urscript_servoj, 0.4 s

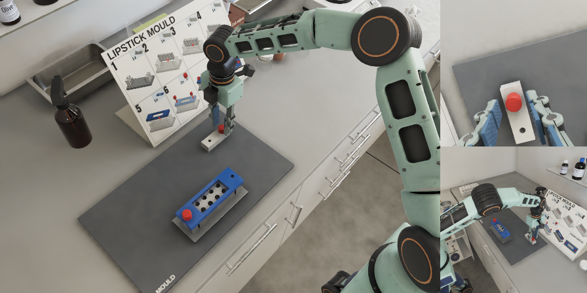R joints 28 53 41 80 -37 60 -75, 613 -39 966, 0 0 -100, -100 -7 0, 37. Torso joints 426. Base. Camera 118 411 1785, 43 -39 -81, -67 -75 0
servoj([0.4965, 0.9269, 0.7124, 1.4049, -0.6490, 1.0522, -1.3008])
rq_move(186)
set_torso([0.426])
set_base([0.000, 0.000, 0.0000])

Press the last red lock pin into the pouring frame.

servoj([0.4936, 0.9362, 0.7057, 1.4085, -0.6543, 1.0385, -1.2966])
